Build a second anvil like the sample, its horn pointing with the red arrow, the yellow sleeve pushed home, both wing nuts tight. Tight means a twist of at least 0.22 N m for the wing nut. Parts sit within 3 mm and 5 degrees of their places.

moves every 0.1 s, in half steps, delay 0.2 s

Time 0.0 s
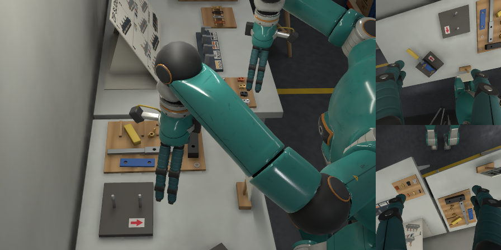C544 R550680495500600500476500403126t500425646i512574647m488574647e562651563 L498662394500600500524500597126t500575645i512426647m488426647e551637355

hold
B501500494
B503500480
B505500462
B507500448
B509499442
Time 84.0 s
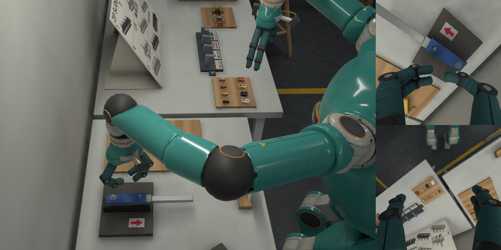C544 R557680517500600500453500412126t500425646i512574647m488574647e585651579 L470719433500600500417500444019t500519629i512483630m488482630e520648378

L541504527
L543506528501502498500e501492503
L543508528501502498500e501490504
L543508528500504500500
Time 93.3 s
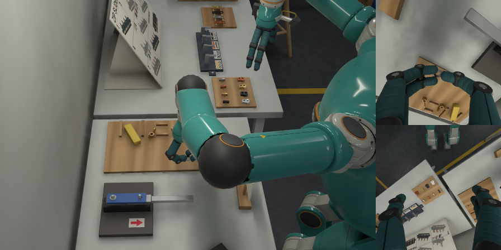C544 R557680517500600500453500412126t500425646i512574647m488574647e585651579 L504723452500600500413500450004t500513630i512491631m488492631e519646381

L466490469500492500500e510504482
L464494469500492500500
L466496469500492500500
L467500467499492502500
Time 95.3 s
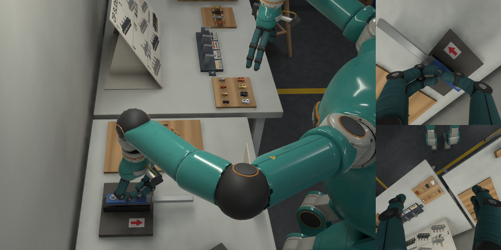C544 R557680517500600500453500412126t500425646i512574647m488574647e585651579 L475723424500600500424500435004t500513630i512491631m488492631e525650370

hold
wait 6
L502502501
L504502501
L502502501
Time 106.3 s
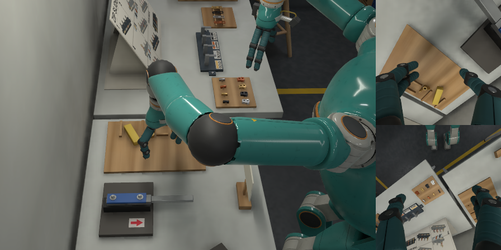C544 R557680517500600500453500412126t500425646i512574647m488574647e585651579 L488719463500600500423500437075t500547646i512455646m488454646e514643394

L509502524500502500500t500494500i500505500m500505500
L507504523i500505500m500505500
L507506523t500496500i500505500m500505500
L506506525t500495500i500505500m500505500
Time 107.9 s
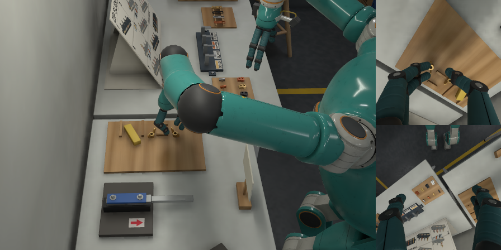C544 R557680517500600500453500412126t500425646i512574647m488574647e585651579 L495724485500600500422500437025t500521646i512479646m488478647e509643415

L503512516t500498500i500501500m500501500
L502508511t500496499i500503499m500503499
L502504507t500503501i500501500m500500501
L501502503
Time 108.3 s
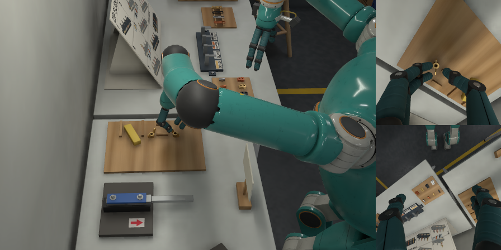C544 R557680517500600500453500412126t500425646i512574647m488574647e585651579 L496727488500600500422500437019t500517645i512481646m488481646e508644418

Li500500501
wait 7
L500502500
L500506500
L502512501
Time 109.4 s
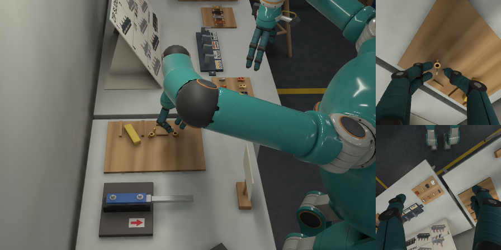C544 R557680517500600500453500412126t500425646i512574647m488574647e585651579 L496727489500600500422500437021t500520645i512482647m488481647e508645419

L502514501
L500514500
L500514500
L500514500
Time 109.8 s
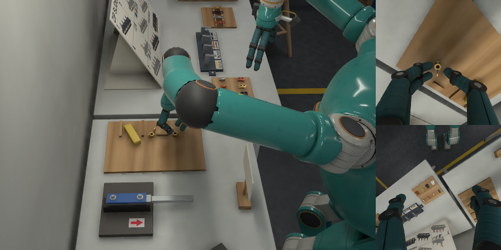C544 R557680517500600500453500412126t500425646i512574647m488574647e585651579 L496730489500600500422500437021t500520645i512482647m488481647e508646419

L500514500
L500512500
L502510501
L502508501
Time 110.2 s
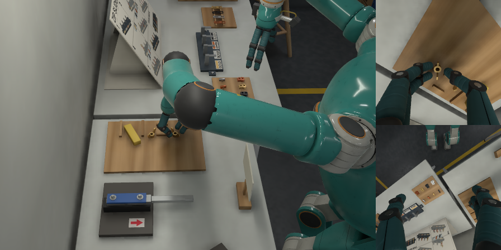C544 R557680517500600500453500412126t500425646i512574647m488574647e585651579 L496733489500600500422500437021t500520645i512482647m488481647e507647420

L500506500
hold
hold
Lm500501500
Lm500501499
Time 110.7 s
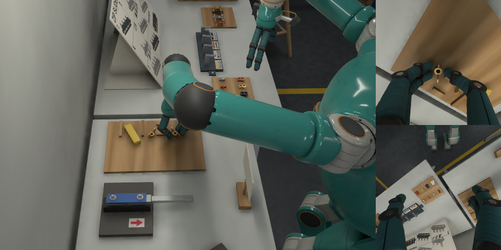C544 R557680517500600500453500412126t500425646i512574647m488574647e585651579 L497734489500600501422500437020t500520645i512482647m488482646e507648420

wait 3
Lt500495500i500505500m500504501
hold
Lt500495500i500505500m500504500
Lt500495500i500505500m500506500
Lt500495500i500505500
Lt500495500i500505500m500505500
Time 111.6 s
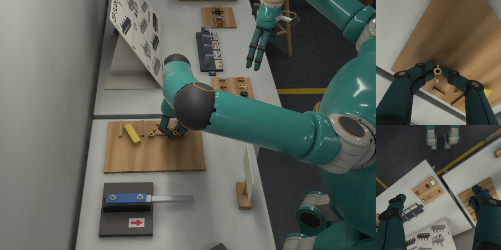C544 R557680517500600500453500412126t500425646i512574647m488574647e585651579 L497734489500600501422500437012t500515645i512486647m488485647e507648420

Lt500498499i500502499m500502499
Lt500494497i500504498m500505498
Lt500490495i500507496m500508496
Lt500489495i500508496m500508496
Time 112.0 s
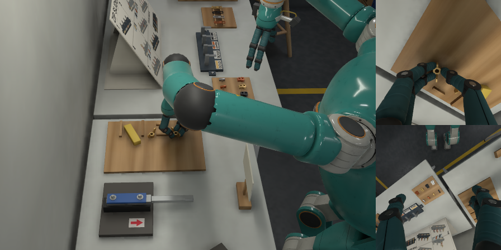C544 R557680517500600500453500412126t500425646i512574647m488574647e585651579 L496734489500600500422500437007t500513646i512488647m488488647e507648420

Li500508497m500509497
Lm500508497
hold
hold
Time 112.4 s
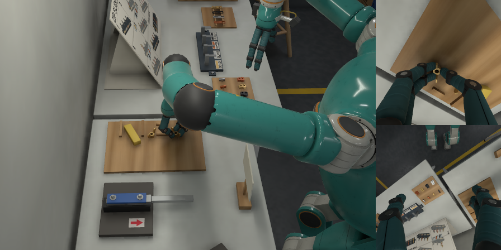C544 R557680517500600500453500412126t500425646i512574647m488574647e585651579 L496734489500600500422500437005t500512645i512489646m488489646e507648420

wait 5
L500498500
L503492499
L502484501
L500480500
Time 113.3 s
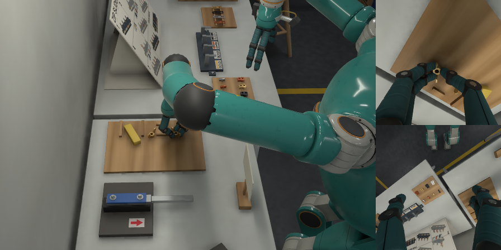C544 R557680517500600500453500412126t500425646i512574647m488574647e585651579 L496734489500600500422500437005t500511645i512489646m488489646e507648420

L498482499
L499486502e504488501
L499492502
hold
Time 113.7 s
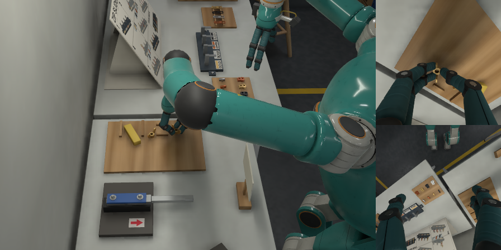C544 R557680517500600500453500412126t500425646i512574647m488574647e585651579 L497730489500600500422500437005t500511645i512489646m488489646e508645419

hold
hold
hold
hold
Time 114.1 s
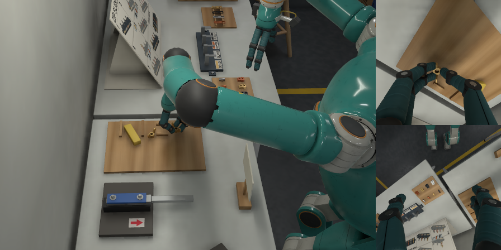C544 R557680517500600500453500412126t500425646i512574647m488574647e585651579 L497729489500600500422500437005t500511645i512489646m488489646e508645420

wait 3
L498488495500498500500
L493476489500494500500
L486468478500484500500
L480468466501476498500
L475472455501470498500
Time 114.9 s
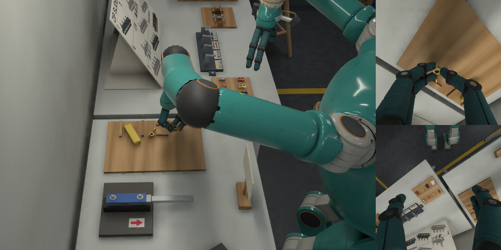C544 R557680517500600500453500412126t500425646i512574647m488574647e585651579 L495726487500600500425500434005t500511645i512489646m488489646e509644418

L473478450500466500500
L475482451500466500500
L476484452500468500500
L475488451501468498500
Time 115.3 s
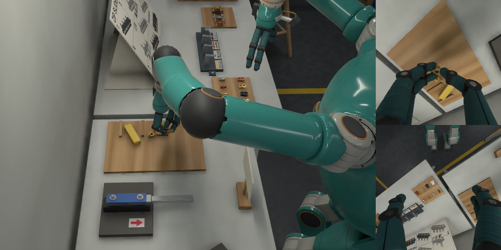C544 R557680517500600500453500412126t500425646i512574647m488574647e585651579 L490720477500600501442501418005t500511645i512489646m488489646e510642409

L473490449501466498500
L473492449500466500500e512496464
L473494449500466500500e514496467
L473496450500466500500
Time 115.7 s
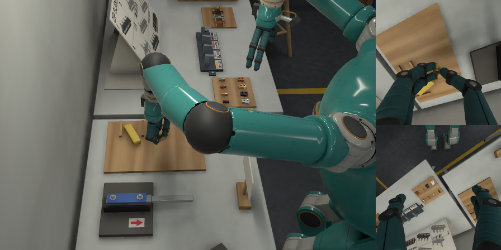C544 R557680517500600500453500412126t500425646i512574647m488574647e585651579 L484717466501600502465502406005t500511645i512489646m488489646e512642399

L473498449500466500500
L473498450500468500500
L472500452500468500500
L472500452500466500500
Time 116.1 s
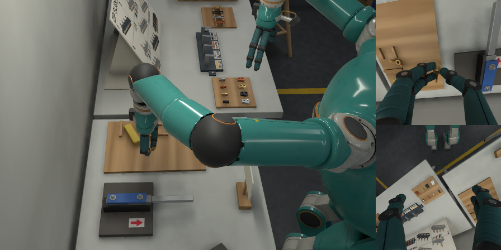C544 R557680517500600500453500412126t500425646i512574647m488574647e585651579 L478717453500600502493502400005t500511645i512489646m488489646e516643390

L474498453500466500500
L475498451500466500500
L473498450500468500500
L469500449501468503500
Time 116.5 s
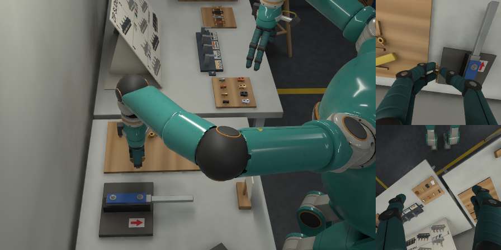C544 R557680517500600500453500412126t500425646i512574647m488574647e585651579 L472716444500600503516503401005t500511645i512489646m488489646e517644385

L469502447501468503500
L469502447500472500500e510502482
L471502450500476500500e508498488
L474506457500484500500
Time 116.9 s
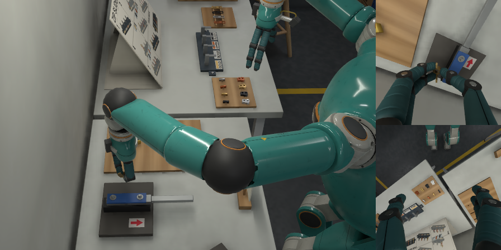C544 R557680517500600500453500412126t500425646i512574647m488574647e585651579 L465717431498600503542504409005t500511645i512489646m488489646e520646379

L480512466500490500500
L485512476499494502500
L493510485
L496506492500498500500
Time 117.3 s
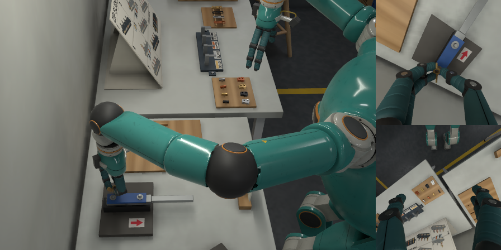C544 R557680517500600500453500412126t500425646i512574647m488574647e585651579 L460719423498600503550504414005t500511645i512489646m488489646e521647378

L498504499
hold
L502502501
hold
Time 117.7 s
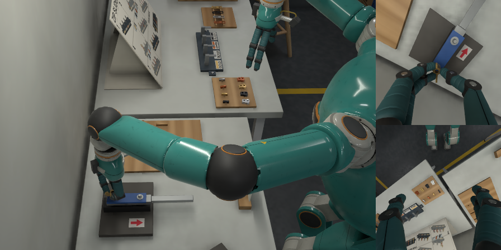C544 R557680517500600500453500412126t500425646i512574647m488574647e585651579 L460720422498600503551504414005t500511645i512489646m488489646e521647378

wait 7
L498502499
hold
L497502501
hold
